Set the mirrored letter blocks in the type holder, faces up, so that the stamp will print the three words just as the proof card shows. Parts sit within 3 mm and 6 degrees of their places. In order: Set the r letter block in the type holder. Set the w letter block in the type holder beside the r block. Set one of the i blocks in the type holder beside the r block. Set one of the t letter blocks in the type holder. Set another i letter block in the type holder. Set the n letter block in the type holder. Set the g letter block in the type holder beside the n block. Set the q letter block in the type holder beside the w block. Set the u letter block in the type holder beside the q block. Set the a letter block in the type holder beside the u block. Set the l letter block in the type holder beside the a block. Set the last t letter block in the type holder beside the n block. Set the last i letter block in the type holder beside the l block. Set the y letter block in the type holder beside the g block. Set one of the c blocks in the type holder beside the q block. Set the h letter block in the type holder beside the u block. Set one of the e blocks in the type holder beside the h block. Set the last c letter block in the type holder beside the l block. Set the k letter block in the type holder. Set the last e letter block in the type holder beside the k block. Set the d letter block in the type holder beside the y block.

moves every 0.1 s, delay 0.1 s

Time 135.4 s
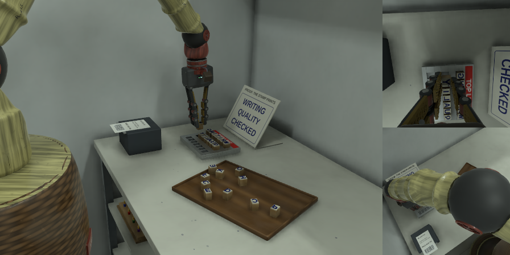C522 R503613554505600502591495542019e453479483

hold
hold
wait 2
R499499499
R498501499
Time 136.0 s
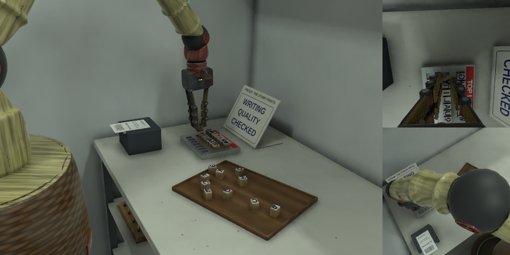C522 R503615554505600502591495542019e454480484

R498503499
R498503498
R499503498
R499503499
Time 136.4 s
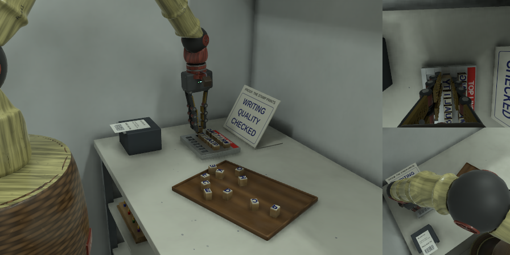C522 R503616554505600502591495542019e454481484

R499504499
R499504499
R500504499
R500503499500500501500
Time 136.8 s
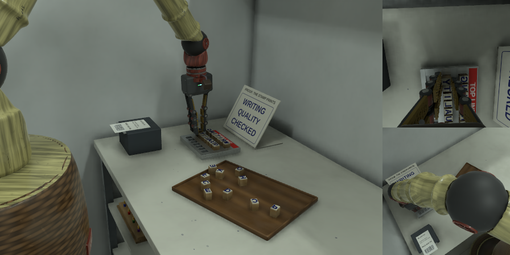C522 R503619554505600502591495542019e454482485

R500502499499500502500
R500501500499500503500
R500501500499500503500
hold
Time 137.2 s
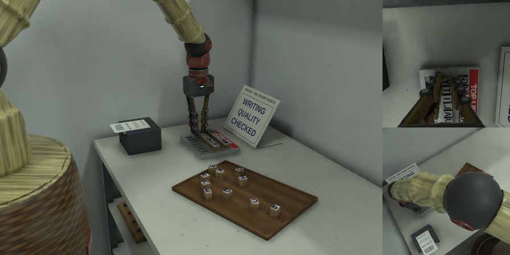C522 R503621554501600500591499542019e456485486

R499499499500500501500
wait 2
R499499499500500500514
R499499499500500500505
hold
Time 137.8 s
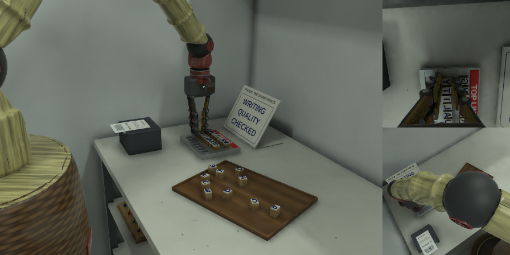C522 R503621554500600500591500542019e457486486

hold
hold
hold
R499495498
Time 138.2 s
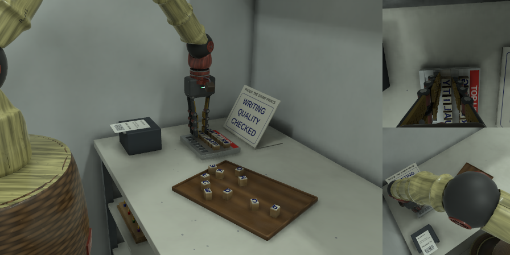C522 R503621554500600500591500542024e457486486

R500488498
R501479496500501500504
R503469488500506500500
R505466477500512500500
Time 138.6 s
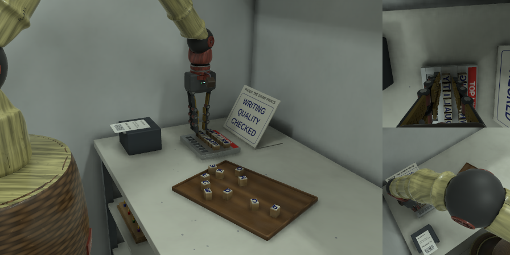C522 R504616553500600500591500541024e456483485

R510471463500518500500
R513480453500523500500
R515488448500526500500
R515492448499527500500
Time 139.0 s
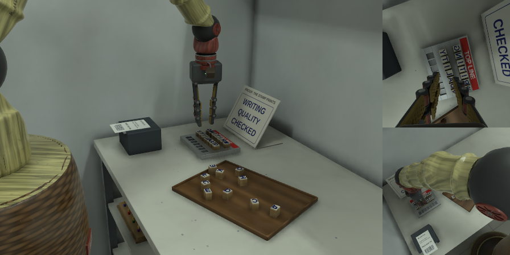C522 R508606537500600501599500513028e456472475

R514495447499527500500
R515496448499527500500
R514497447499527500500
R514498447499527500500
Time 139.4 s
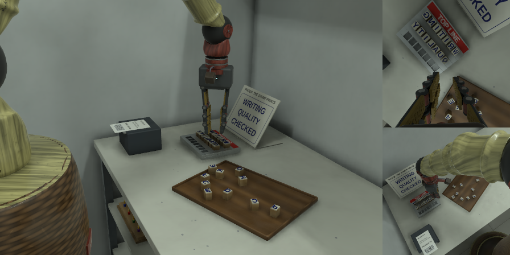C522 R515604515500600501597500474028e459465463

R515498447499527500500
R515498447499527500500
R515498447499527500500
R514498448499526499500
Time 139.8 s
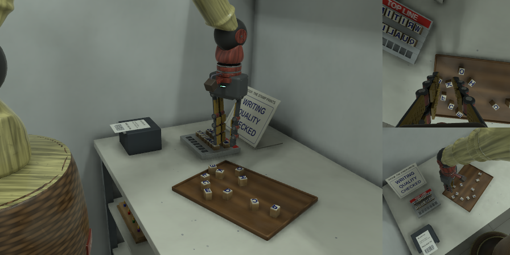C522 R522604493500600501579501438028e462461451

R514499449499526499500
R513501451499525500500
R513502454500523500500
R512503457499522500500
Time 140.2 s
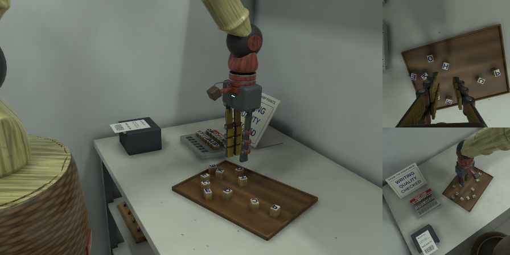C522 R528605472500600501550501414028e465458441

R511505459499521500500
R510508462499519499500
R509512467499516499500
R507514473499513500500
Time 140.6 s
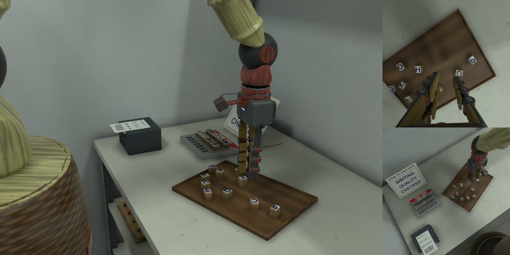C522 R533608456500600500523500403028e468459433

R505516481500510500500
R503517488500506499500
R500514494
R499509498
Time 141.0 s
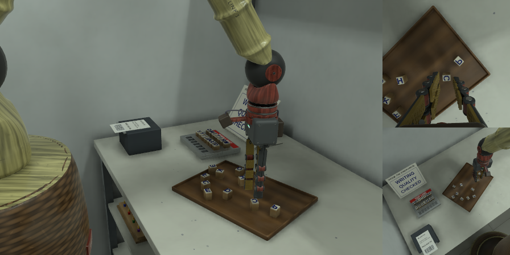C522 R536616449500600500511500401028e473463429

hold
R499500499500500500500
R499499499
R499499499
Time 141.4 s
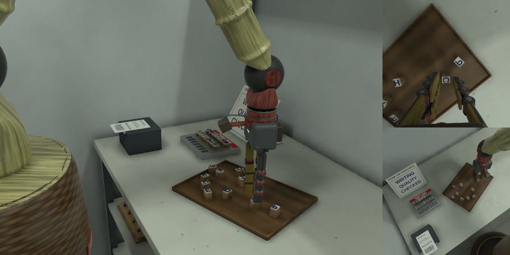C522 R536618449500600500511500401028e474465430

hold
hold
R499501499
R499505499
R499508499
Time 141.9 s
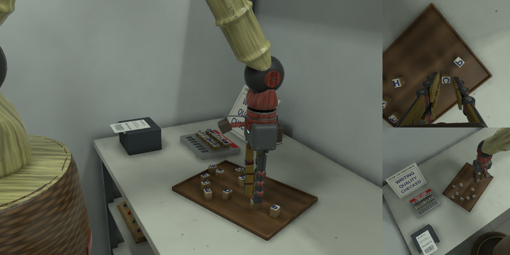C522 R535619449500600500511500401028e475465430

R499508499500500500481
R499505499
hold
hold
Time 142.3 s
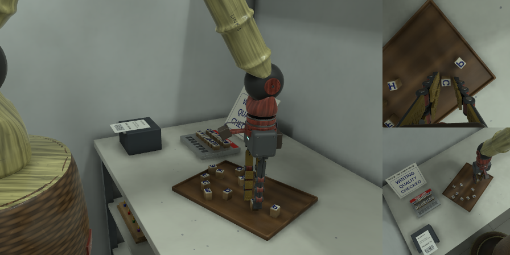C522 R535622449500600500511500401028e476468430

hold
hold
hold
hold
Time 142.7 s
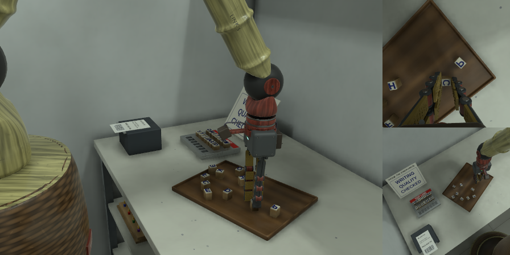C522 R535622449500600500511500401019e476468430

hold
R499493499
R499484499
R498471504500502500500
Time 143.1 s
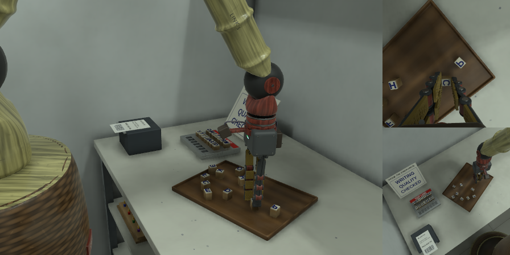C522 R535621449500600500511500401019e476467430

R494462512500506500500
R489463524500512500500
R485471537500519500500
R482481547500523501500
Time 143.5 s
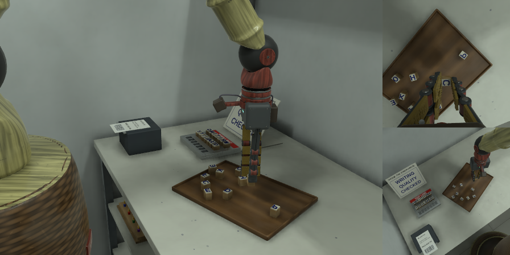C522 R532607456501600500498500400019e468459431

R481489551500524501500
R480494551500525501500
R480497550501525500500
R480498550501525500500
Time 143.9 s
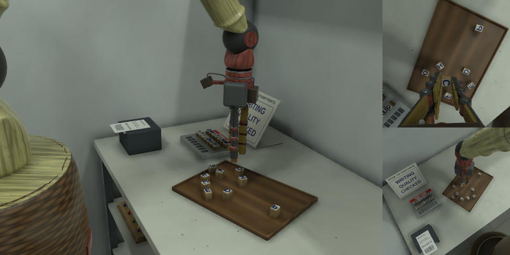C522 R524603478500600499463499407019e463457441

R479498551501525500500
R480499550501525500500
R481500549501524499500
R482502545501523500500
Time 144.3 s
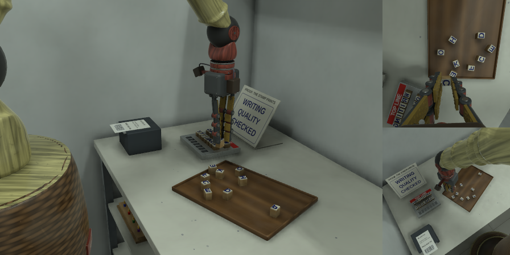C522 R516603500500600499432499426019e459459452

R483504542501521500500
R485507538501519500500
R487510533501516500500
R490514524501512500500
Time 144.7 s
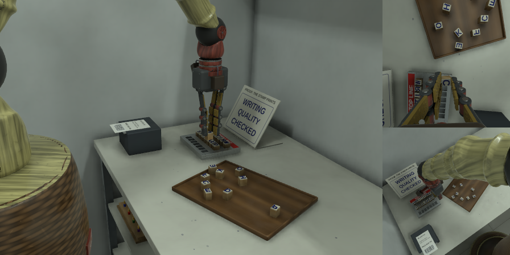C522 R509606518500600499414499450019e456463462

R493517514501508500500
R496516506
R498512501501501499500
R499506499
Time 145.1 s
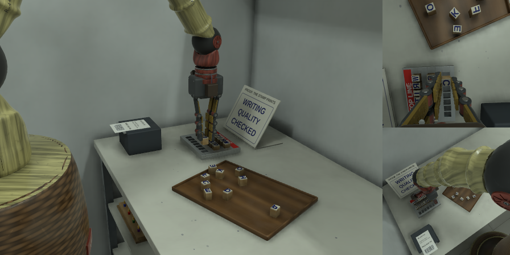C522 R507613524500600499409499458019e457469468

hold
R499499499
hold
hold
R500499499
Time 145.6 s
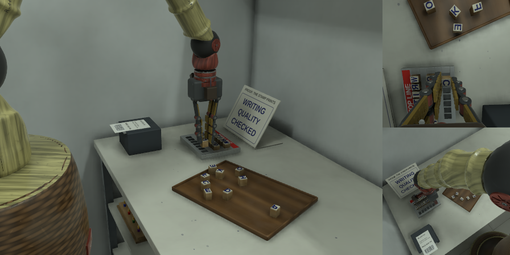C522 R507615524500600500409500458019e458470469

R500502498
R500504498
R500504499
R499503499
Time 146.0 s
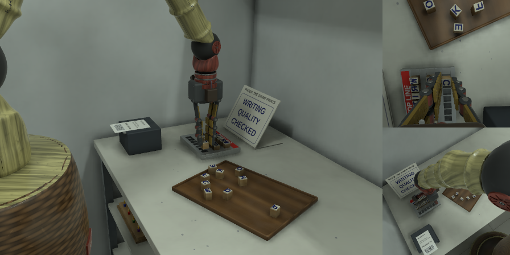C522 R507616523500600500409500458019e458471469

R499503499
R499504499
R499504499
R499503499
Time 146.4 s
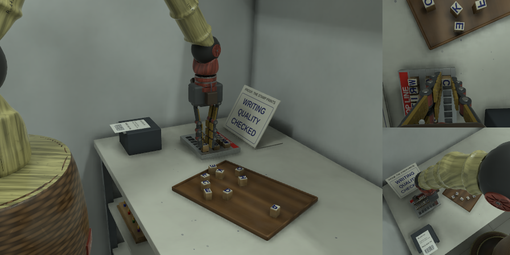C522 R507619523500600500409500458019e459472470

R499503499
R499502499
R499502499
hold
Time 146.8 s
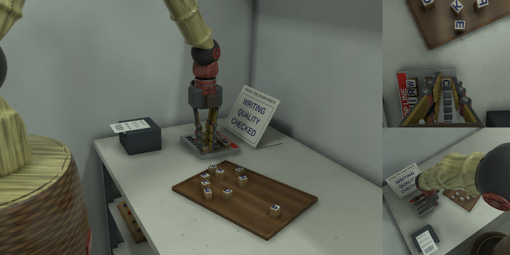C522 R507620523500600500409500458019e459474471

hold
R499500499500500500515
R499500499500500500505
hold
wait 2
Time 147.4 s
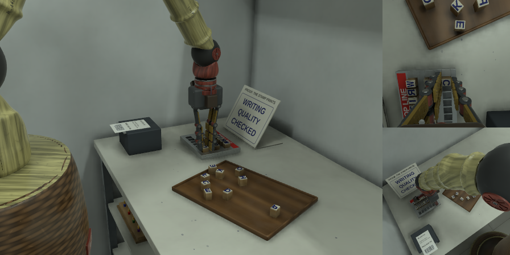C522 R507621523500600500409500458019e459474471

hold
R499495498
R499487498
R501478496500500500504
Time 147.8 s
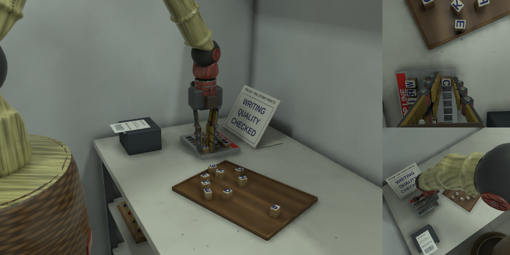C522 R507621523500600500409500458024e459474471

R507470487501501500500
R513469474500503500500
R519477461500505501500
R523487453500505501500
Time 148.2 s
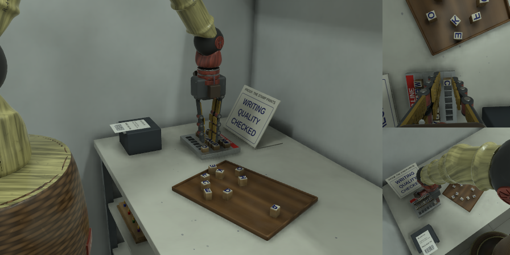C522 R510611518501600500408501460025e458467464

R525495449500506500500
R526497450499506500500
R524500451499505500500
R523502454499505500500
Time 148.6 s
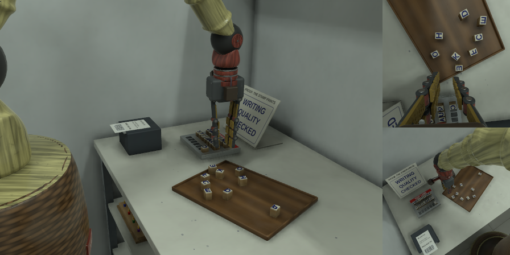C522 R521608498500600501405500468028e463463453

R519506459499505499500
R515511467499504499500
R510516477
R506517486500501500500
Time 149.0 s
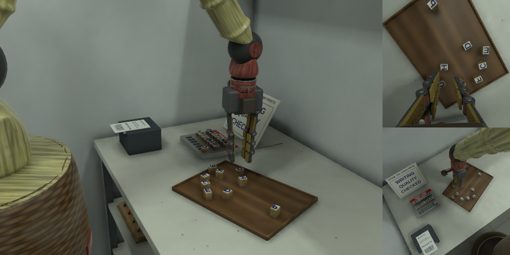C522 R530611481500600500403500474028e468464446

R502515494
R501509498
R499504499
hold
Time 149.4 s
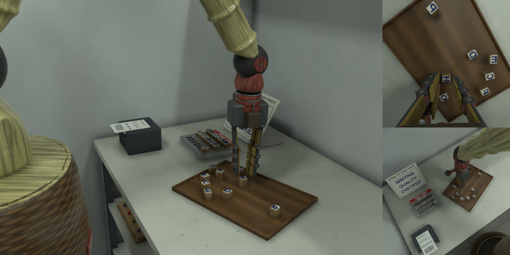C522 R532617478499600500403499475028e472468445

hold
hold
R499502499
R499506499
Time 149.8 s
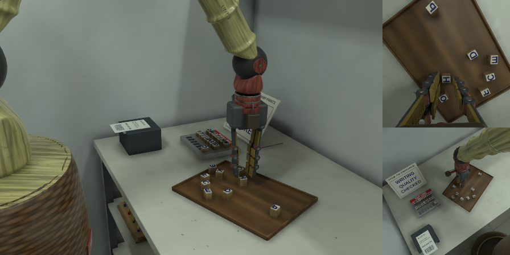C522 R531618478500600500403500475028e472468445

R499508499
R499507499
R499504499500500499500
hold
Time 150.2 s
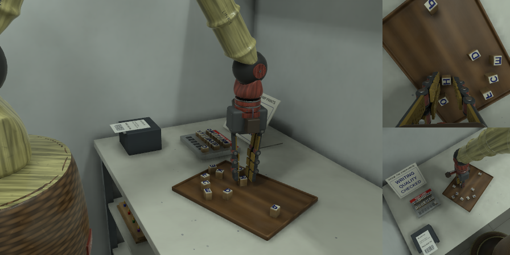C522 R531621478499600500403500475028e474470446

hold
R499498499500500500481
hold
hold
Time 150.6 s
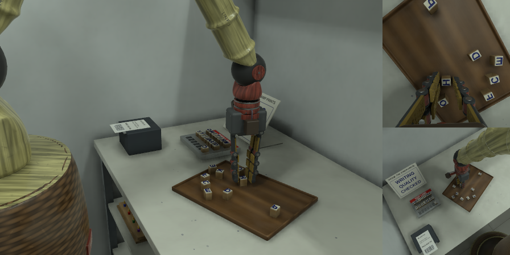C522 R531622478500600500403500475028e474471446

hold
hold
hold
hold
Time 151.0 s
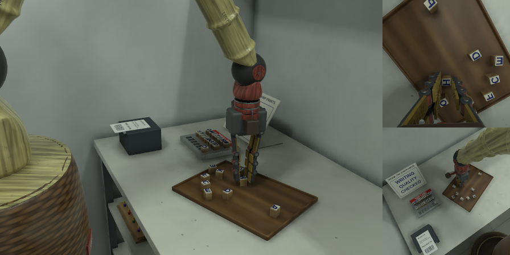C522 R531622478500600500403500475020e474471446

hold
hold
hold
R499496498
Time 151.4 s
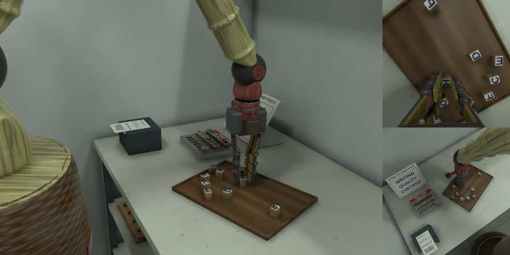C522 R531622478500600500403500475019e474471446

R499489499
R499480500
R496469506
R491463514500499500500
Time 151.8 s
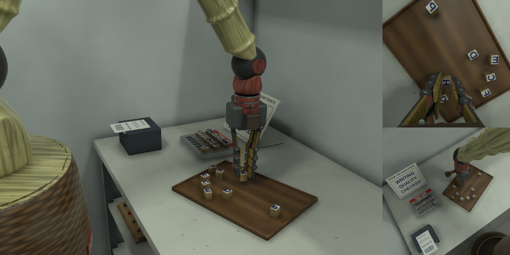C522 R531617478500600500403500475019e472468445

R484467528500497500500
R479478539500495501500
R476489546500495501500
R475495547500495501500
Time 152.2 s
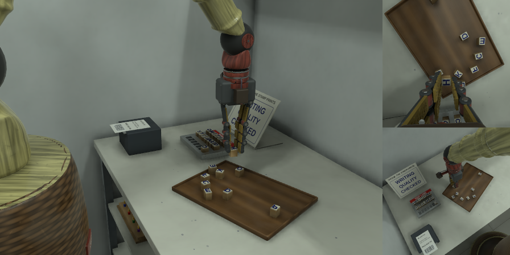C522 R524605491501600500404500470019e464461448

R475498546500495501500
R476498546501495501500
R477499544501496502500
R478502541500496502500
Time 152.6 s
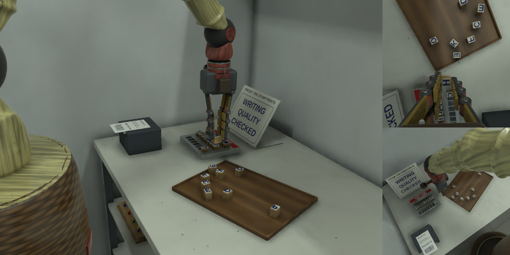C522 R514605511499600499407499464019e459463459

R480505536500496502500
R483509530500497502500
R489513520
R494515511501499501500
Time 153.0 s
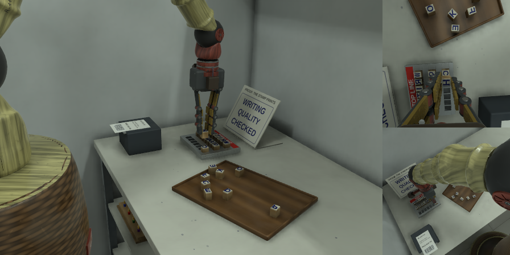C522 R506609526497600497409496459019e457468468

R497513503501499501500
R498509500
R499504499
R499500499
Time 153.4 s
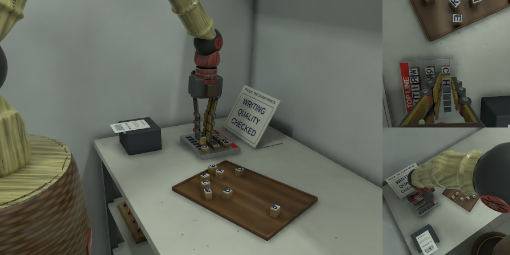C522 R505615528495600498409495459019e458472472

hold
hold
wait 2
R500500499
R500503499500499500500
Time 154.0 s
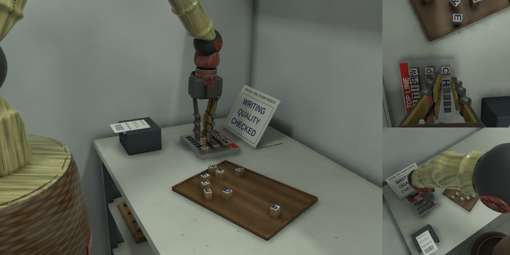C522 R505615528496600498409495459019e458473472

R499504499
R499504499
R499504499
R499504499
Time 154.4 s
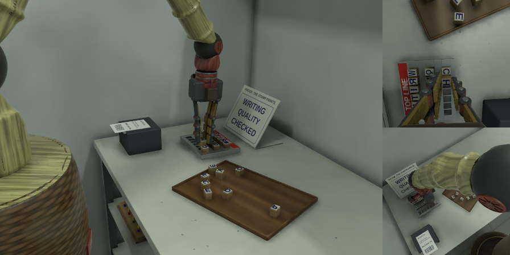C522 R506617528495600498409495458019e459474473

R499503499
R499503499
R499503499501500499500
R499503499501500498500
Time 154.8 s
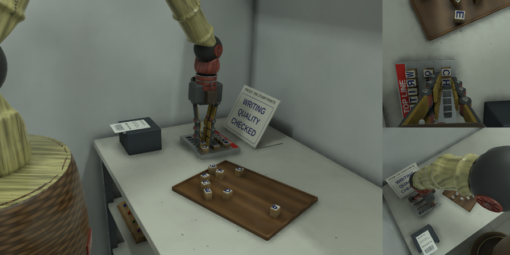C522 R505619528495600498409495458019e460476473

R498501499501500497500
R498501499502500496500
hold
hold
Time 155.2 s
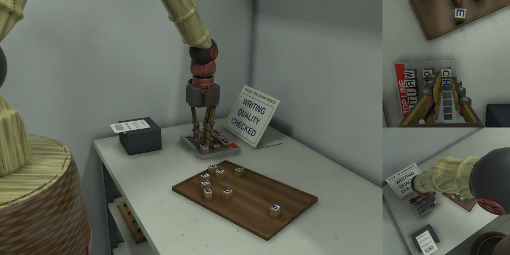C522 R505621528500600500409500458019e458475473

hold
hold
R499499499500500500514
R499499499500500500505
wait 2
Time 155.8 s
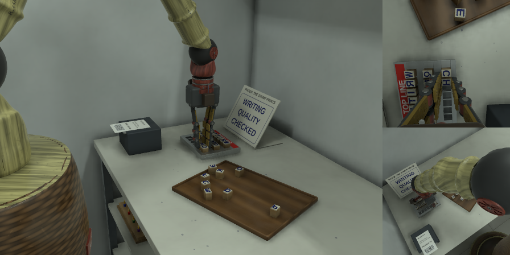C522 R505621528500600500409500458019e458475473

hold
hold
R499494498
R499486498
